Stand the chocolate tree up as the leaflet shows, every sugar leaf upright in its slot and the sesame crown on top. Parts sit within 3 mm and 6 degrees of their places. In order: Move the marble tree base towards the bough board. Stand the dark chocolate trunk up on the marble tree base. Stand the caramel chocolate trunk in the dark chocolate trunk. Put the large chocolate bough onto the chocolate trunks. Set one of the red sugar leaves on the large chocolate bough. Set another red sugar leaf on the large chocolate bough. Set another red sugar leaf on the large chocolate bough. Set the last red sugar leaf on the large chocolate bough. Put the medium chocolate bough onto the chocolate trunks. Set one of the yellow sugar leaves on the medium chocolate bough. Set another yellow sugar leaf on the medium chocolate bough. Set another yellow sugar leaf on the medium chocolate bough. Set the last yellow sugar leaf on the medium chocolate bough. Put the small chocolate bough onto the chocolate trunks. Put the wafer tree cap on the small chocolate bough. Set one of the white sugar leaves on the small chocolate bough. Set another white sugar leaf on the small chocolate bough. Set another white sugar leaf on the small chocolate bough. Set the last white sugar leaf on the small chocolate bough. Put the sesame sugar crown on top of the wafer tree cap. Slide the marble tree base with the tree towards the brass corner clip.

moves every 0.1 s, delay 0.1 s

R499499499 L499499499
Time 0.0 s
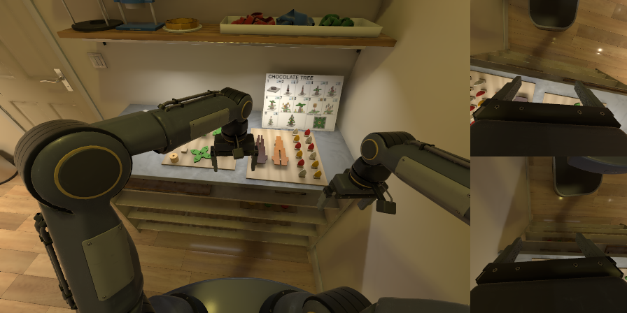C545 R579623321500600500400500497110e583540247 L502616352500600500400500497110e455542290

L494499498
L486499497
L475498496
L465497496
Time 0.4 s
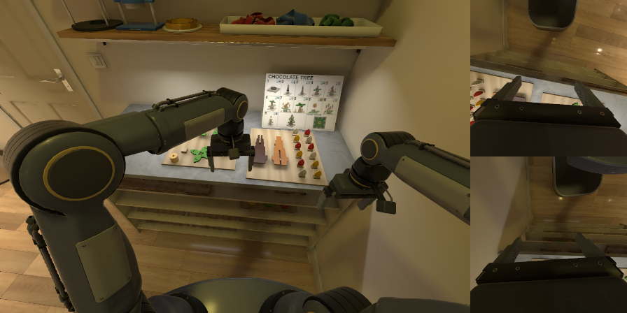C545 R579623321500600499400500497110e583540247 L497616351500600500400500497110e452541288

L458497495
L457497493
L455496492
L456496493
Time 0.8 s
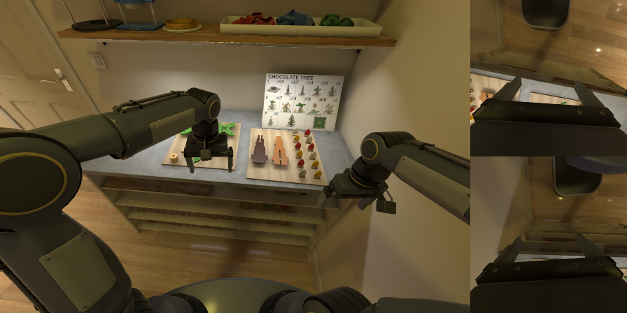C545 R579623321500600499400500497110e584540247 L481615349500600500400500497110e444539283

L456496493
L456497493
L457497493
L457497494
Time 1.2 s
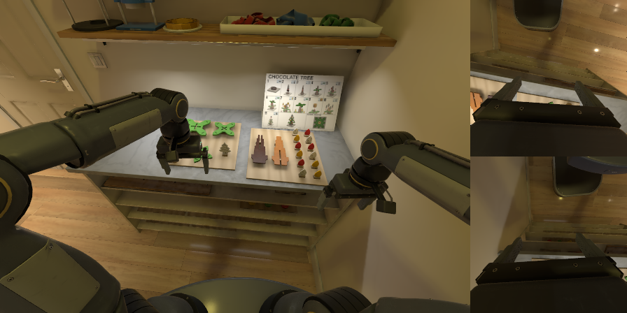C545 R579623321500600499400500497110e584540247 L460613346500600500400500497110e433538274

L457497495
L457497495
L457497495
L457497494
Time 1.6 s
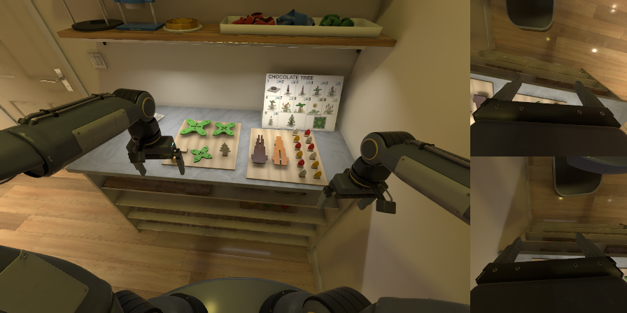C545 R579623321500600499400500497110e584540247 L442612344500600500400500497110e428538268

L458498494
L457497493
L456497493
L456497493
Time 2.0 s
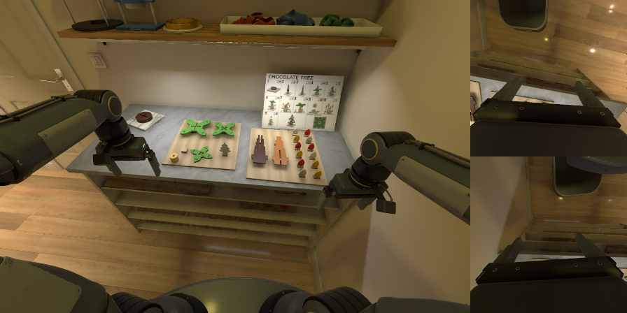C545 R579623321500600499400500497110e584540247 L424611342500600500400500497110e426538265

L456498493
L456499493
L457498494
L458497494
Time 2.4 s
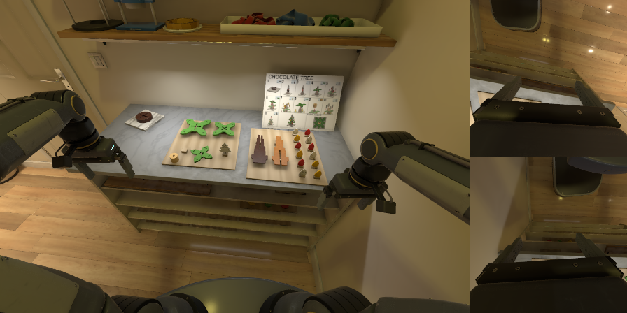C545 R579623321500600499400500497110e584540247 L405611339500600500400500497110e424539264

L457496494
L457497495
L464497496
L475498496
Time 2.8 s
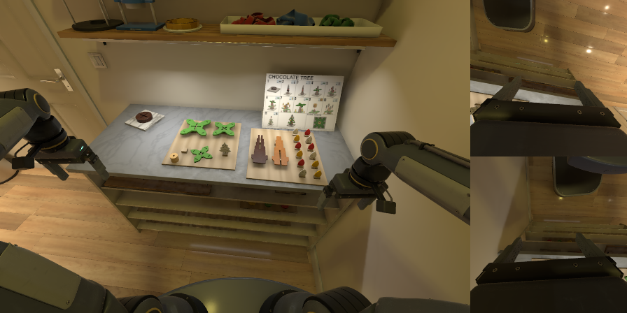C545 R579623321500600499400500497110e584540247 L388610337500600500400500497110e423540268

L487499497
hold
hold
hold
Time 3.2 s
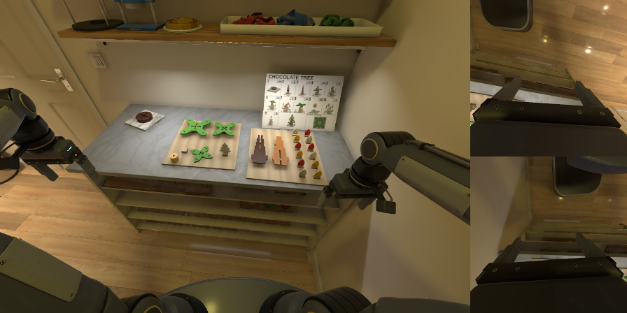C545 R579623321500600499400500497110e584540247 L384610337500600500400500497110e422540269

hold
L501499498
L501498497
hold
hold
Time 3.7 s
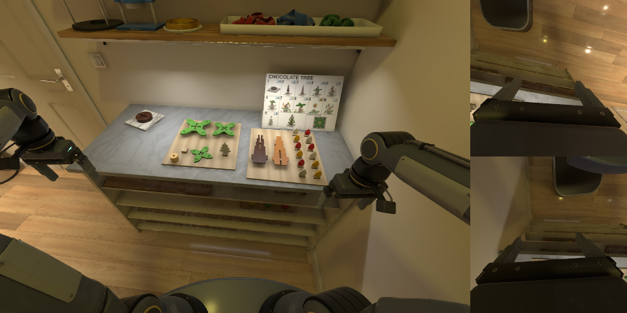C545 R579623321500600499400500497110e584540247 L385609336500600500400500497110e422540269

hold
B501502500
B504506501
B508511503
B513517505
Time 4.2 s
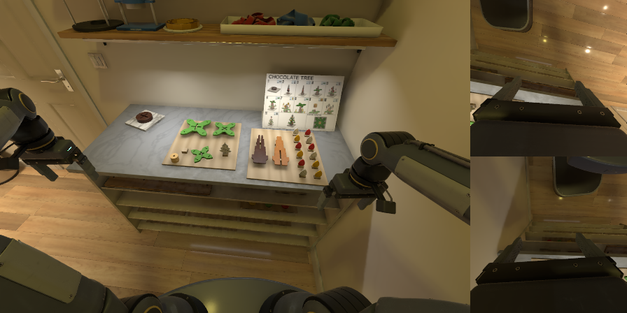C545 R579623321500600500400500497110e583540247 L384609336500600500400500497110e422540269

B517523506
B521530507
B524534508
B527539510
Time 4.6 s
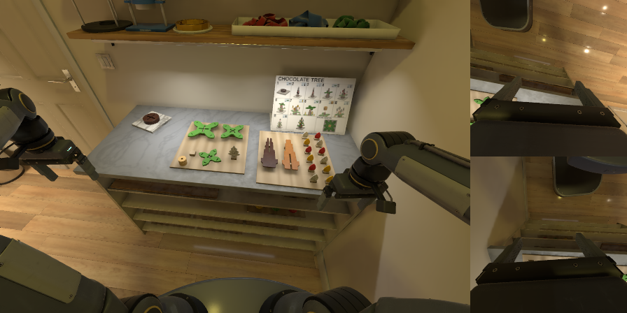C545 R579623321500600500400500497110e581540249 L384609336499600500400499497110e420540270

B530543511
B533549512
B536552513
B538555514
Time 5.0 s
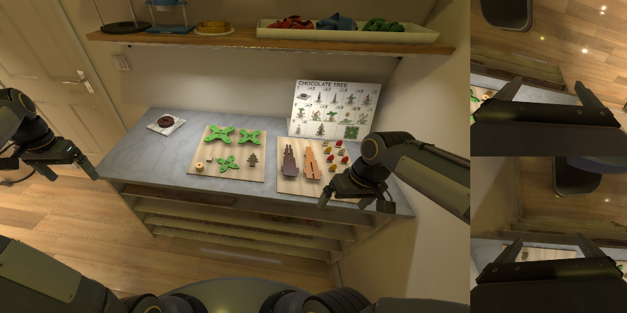C545 R579623321500600499400500497110e580540249 L385609336500600500400500497110e419540270

B540557514
B541559514
B541559515
B542561516
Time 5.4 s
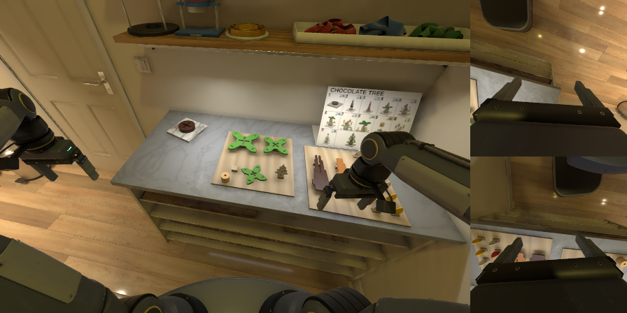C545 R579623321500600499400500497110e581540249 L385609336500600500400500497110e419540270

B542561516
B542561515
B541559514
B539556514
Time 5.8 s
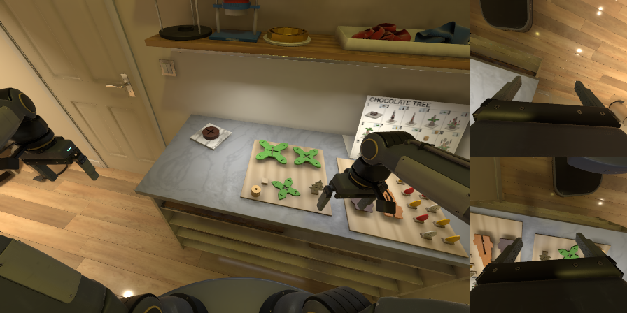C545 R579623321500600499400500497110e581540249 L385609336500600500400500497110e420540270

B539555514
B536552513
B534549512
B531545511
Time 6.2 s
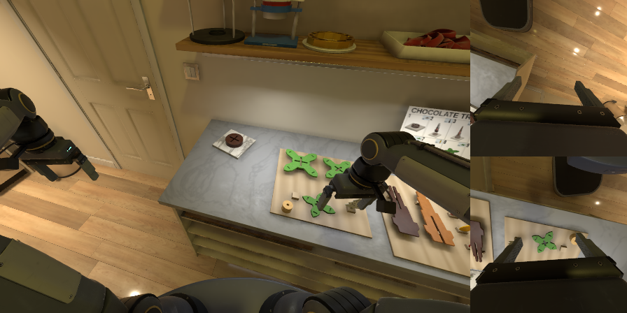C545 R579623321500600499400500497110e582540248 L385609336500600500400500497110e420540269

B528540510
B524535509
B521531508
B518526506
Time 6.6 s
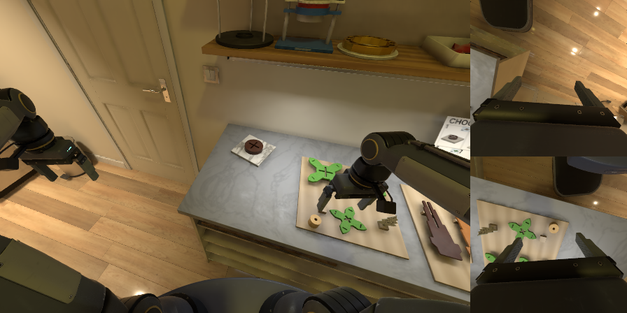C545 R579623321500600499400500497110e582540248 L385609336500600500400500497110e420540269

B514519505
B510513504
B505507502
hold
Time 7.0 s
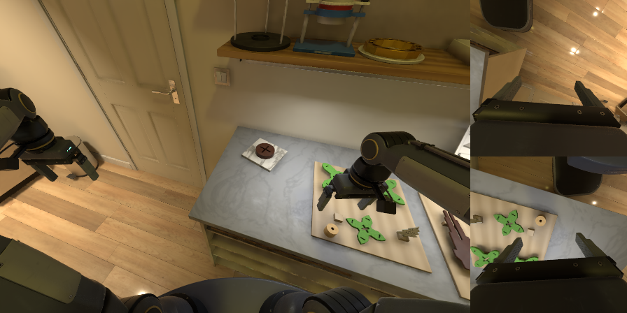C545 R579623321500600499400500497110e584540246 L385609336500600500400500497110e422540268

hold
R501500499
hold
hold
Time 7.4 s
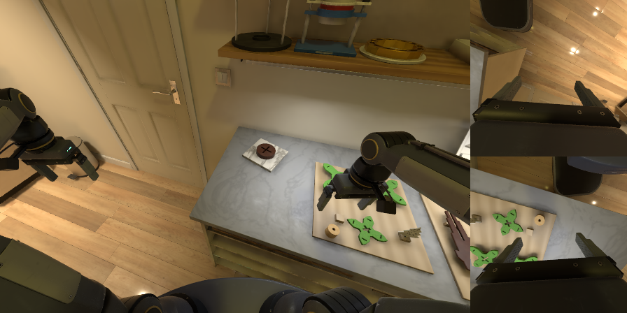C545 R579623321500600499400500497110e584540247 L385609336500600500400500497110e422540269

hold
hold
R497501507501500500500
R492503517503500500500
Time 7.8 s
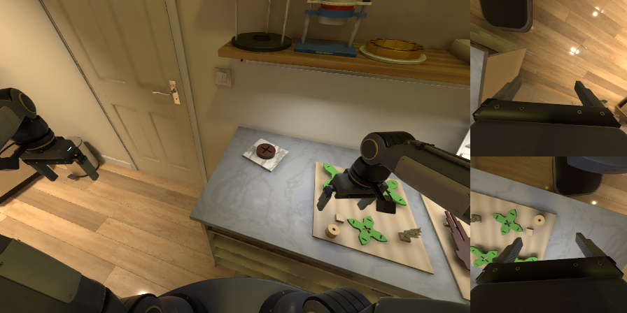C545 R579623322500600500400500497110e584540248 L385609336500600500400500497110e422540269

R486507528505500500500
R482509536506499500500
R482509539506499500500
R483508539507500501500
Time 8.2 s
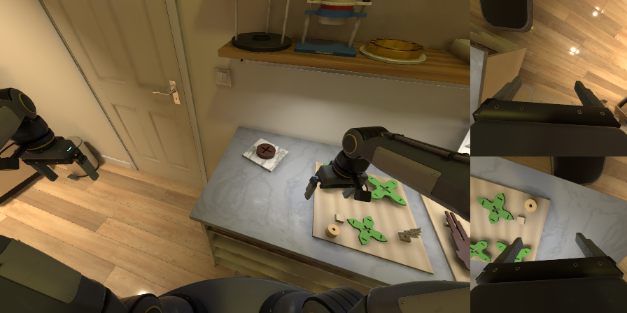C545 R572627337500600507400501496110e581538260 L385609336500600500400500497110e422540268

R483508539507500501500
R482509541507499501500
R482510541507499500500
R483510540508500500500
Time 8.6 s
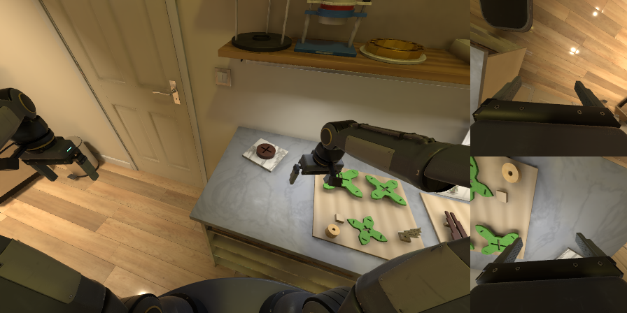C545 R565630352499599515400500495110e578538271 L385609336500600500400500497110e422540268

R482509540508500500500
R482508541507499501500
R483508540507499501500
R484507540507500500500
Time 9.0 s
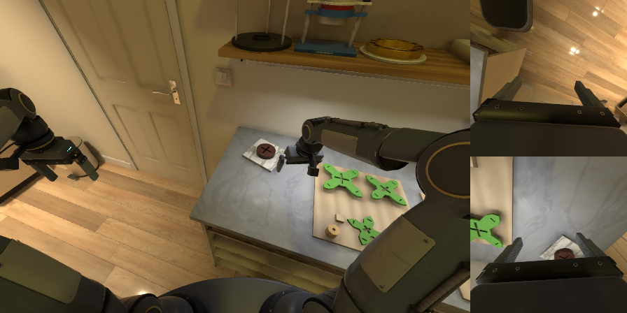C545 R556635371498597526400500494110e571542288 L385609336500600500400500497110e422540268

R483507539508500500500
R483508538508499501500
R484509538507499501500
R484508539507500500500
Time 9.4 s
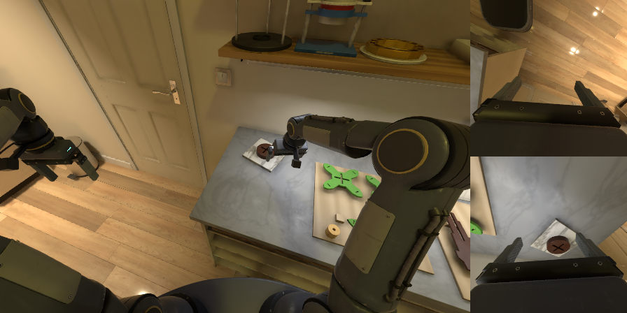C545 R550638386498594534400500494110e567545297 L385609336500600500400500497110e422540268

R482508540507500500500
R482507538507499500500
R487505528505499500500
R492503518504500500500
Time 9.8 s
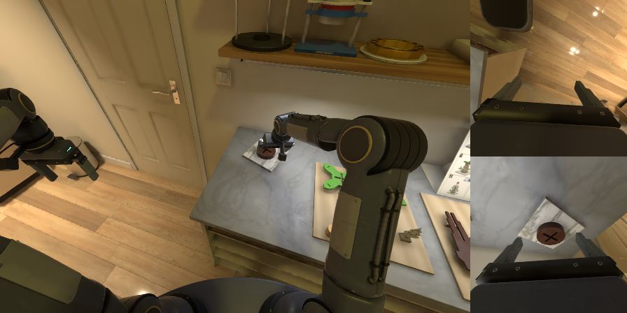C545 R542642404497590543400501493110e560553310 L385609336500600500400500497110e422540268

R497501508
hold
hold
hold
hold
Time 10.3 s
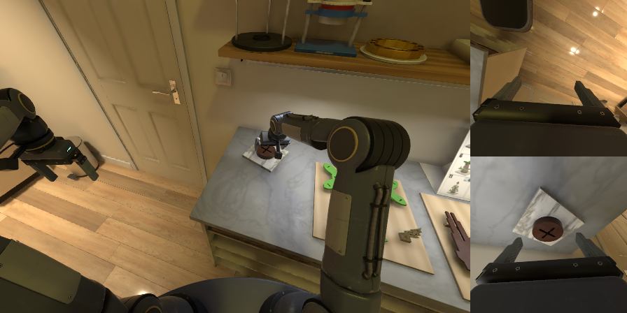C545 R541643406498589545400501493110e558554312 L385609336500600500400500497110e422540268

hold
R502499498
R502498498
hold
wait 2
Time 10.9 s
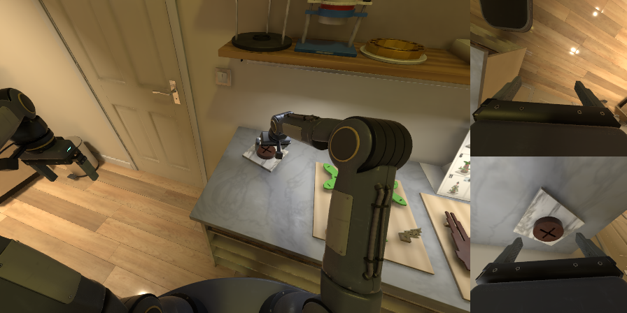C545 R541642406498589545400501493110e559554311 L385609336500600500400500497110e422540268

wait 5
R501503502
R501507506
R500512512
R500516515
R500519516500500501500
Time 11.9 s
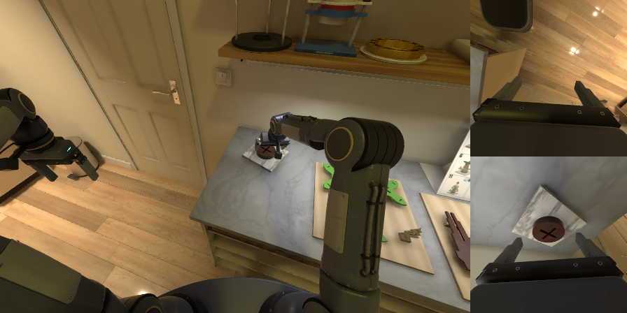C545 R541645409498589545400501493110e558557314 L385609336500600500400500497110e422540268

R501518516
R501513512
R501507507
R500502503
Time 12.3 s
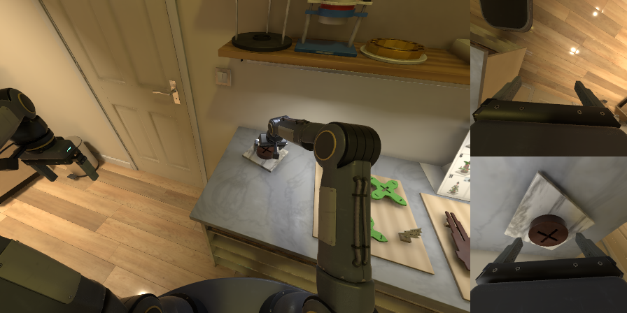C545 R541653416497590544400500493110e557564321 L385609336500600500400500497110e422540268

R500500500
hold
hold
R501500500
R501502501
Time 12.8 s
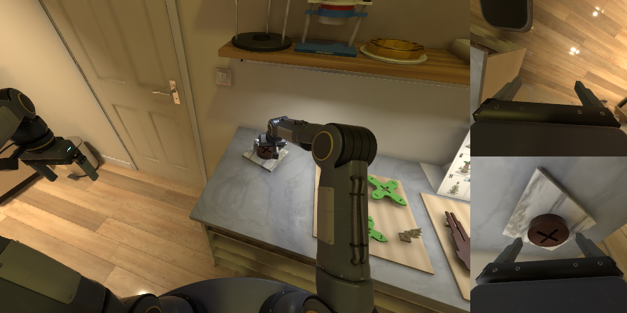C545 R541654417497589545400500493110e557565322 L385609336500600500400500497110e422540268

R500504502
R500504502501500500500
R500505502
R501505501
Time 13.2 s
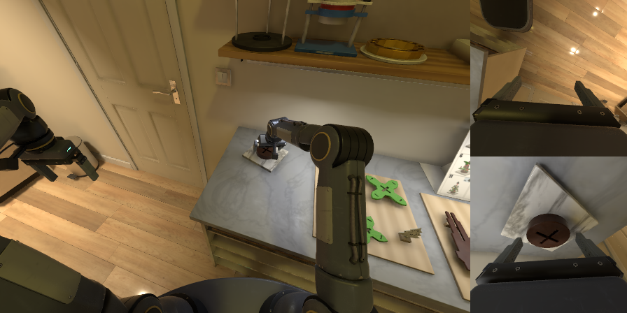C545 R541655418497589545400500493110e557566323 L385609336500600500400500497110e422540268

R501504502
R500504502
R500504502
R501504502
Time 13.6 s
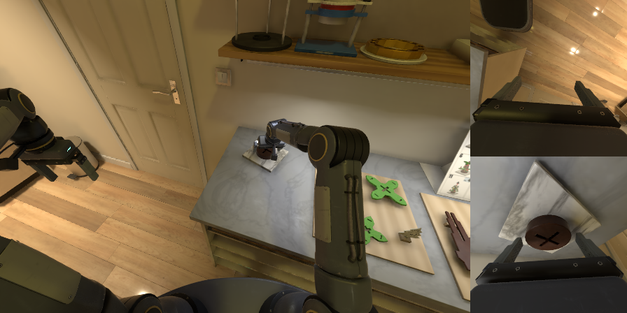C545 R541658419497589545400500493110e556568324 L385609336500600500400500497110e422540268

R501504502
R500505501
R500504501
R501503501
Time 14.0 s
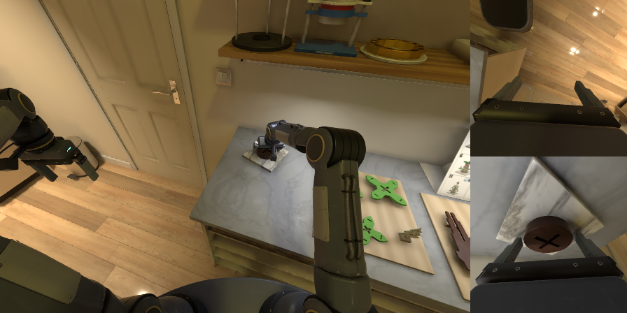C545 R541660420497589545400500493110e556570326 L385609336500600500400500497110e422540268

hold
hold
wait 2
R501499499500499500460
R501499499500499500460
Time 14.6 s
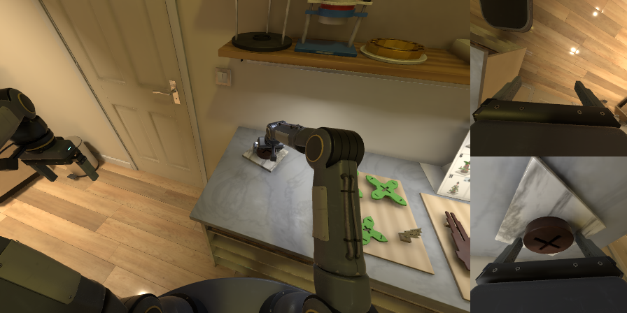C545 R541661420497589545400500493110e556570326 L385609336500600500400500497110e422540268

R501499499500500500460
R500499499
hold
R501499499501500500490
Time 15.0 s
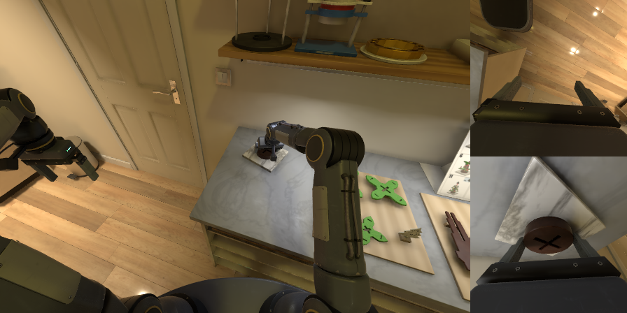C545 R541660420497589545400500493095e556570326 L385609336500600500400500497110e422540268

R501499499501500500490
R501499499500500500490
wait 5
R501498499
R501497499
R501495499
R501493499
R501491499
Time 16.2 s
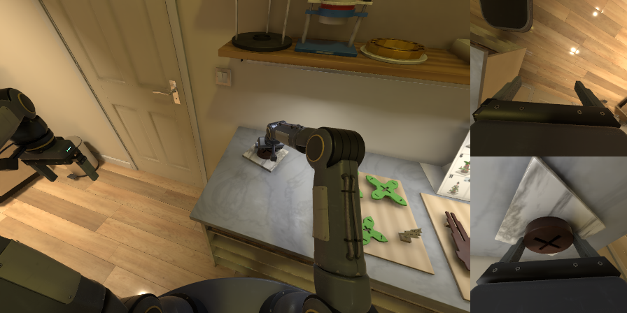C545 R541660420497589545400500493095e557570325 L385609336500600500400500497110e422540267

R501489499
R500489500
R499490500
hold
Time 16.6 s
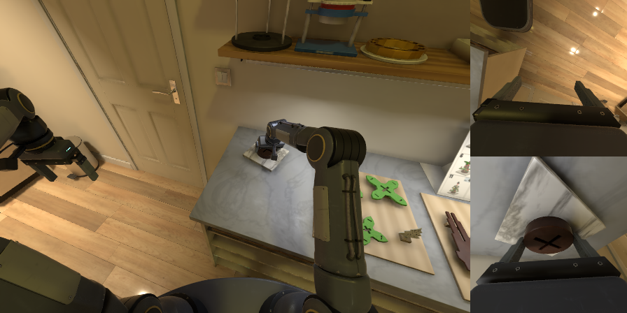C545 R541659420497590544400500493095e556570325 L385609336500600500400500497110e422540267

R500490498
hold
hold
R500495498501500500500
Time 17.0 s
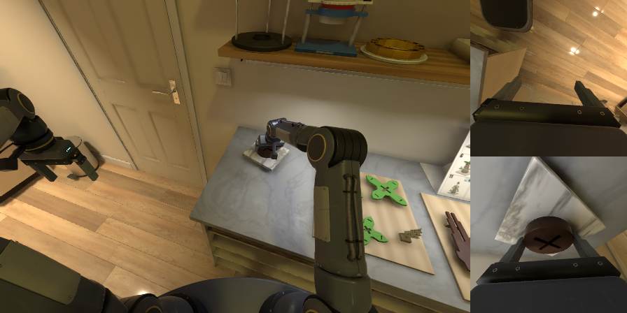C545 R541658420497589545400500493095e557569325 L385609336500600500400500497110e422540267

hold
R500494495
R500494490
R499493483
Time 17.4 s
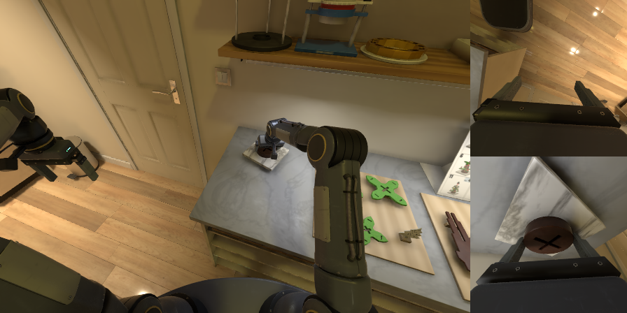C545 R541657419497589545400500493095e556567323 L385609336500600500400500497110e422540267

R498492478
R498492474
R498494473
R498495473
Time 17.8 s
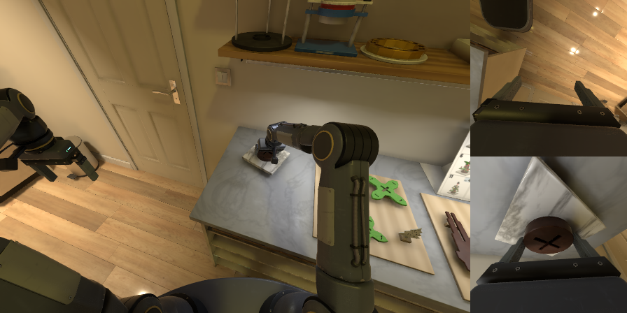C545 R540656410497589545400500493095e556561318 L385609336500600500400500497110e422540267

R498496474
R498496474
R497495473
R497495473
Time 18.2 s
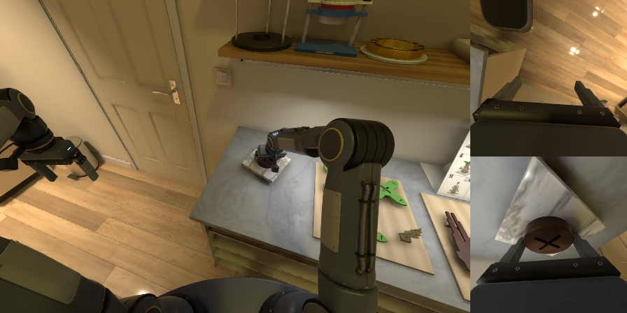C545 R539657400497589545400500493095e555555312 L385609336500600500400500497110e422540267

R497496472
R498497473
R498496473
R499495475
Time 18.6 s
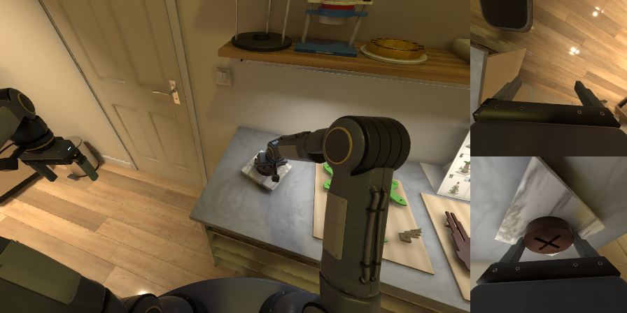C545 R538657390497589545400500493095e554551307 L385609336500600500400500497110e422540267

R499496475
R498496474
R497496473
R498496474
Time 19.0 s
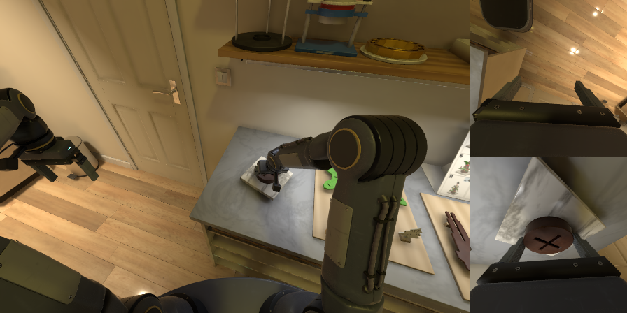C545 R537657380497589545400500493095e552547301 L385609336500600500400500497110e422540268

R498497474
R498496474
R497496473
R498496473
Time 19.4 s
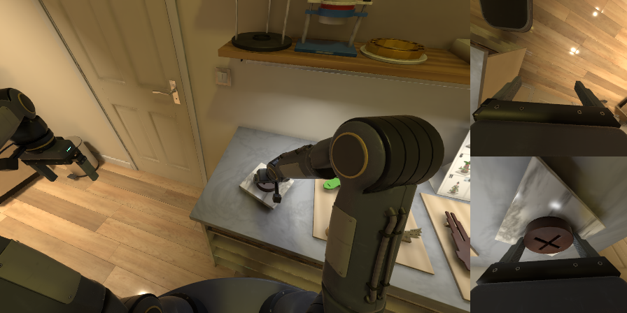C545 R536657368497589545400500493095e549542293 L385609336500600500400500497110e422540268

R498495474
R498497474
R498499476
R499500480
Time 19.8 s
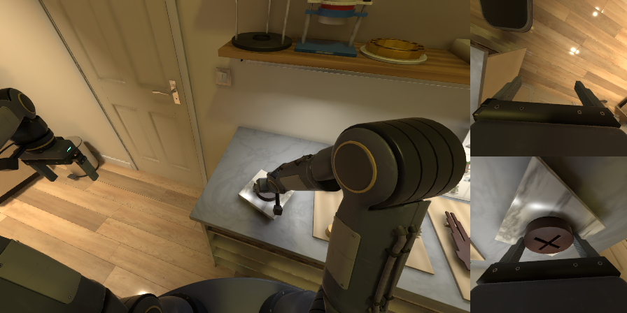C545 R535657358497589545400500493095e545540287 L385609336500600500400500497110e422540268

R500499486
R500497492
hold
hold
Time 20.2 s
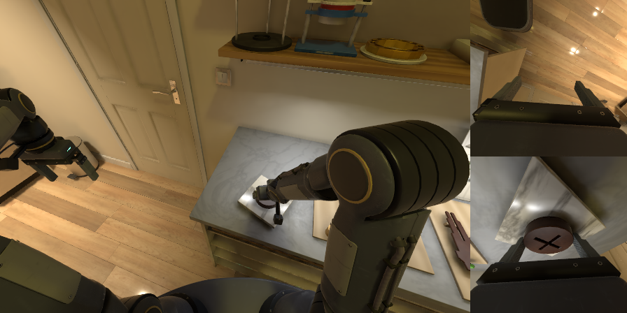C545 R534658353497589545400500493095e544539285 L385609336500600500400500497110e422540268

hold
hold
hold
R500496499
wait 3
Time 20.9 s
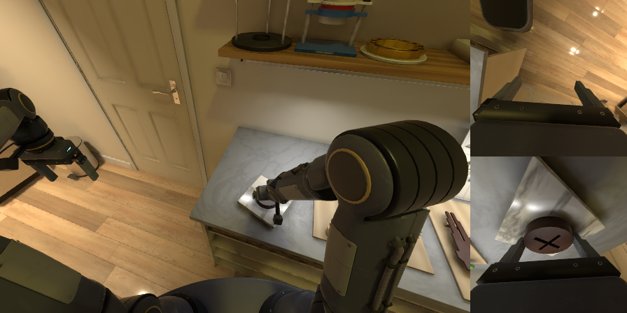C545 R534658353497589545400500493095e543539286 L385609336500600500400500497110e422540268

hold
R500496498
R500497499
R500498499
R500499498
hold
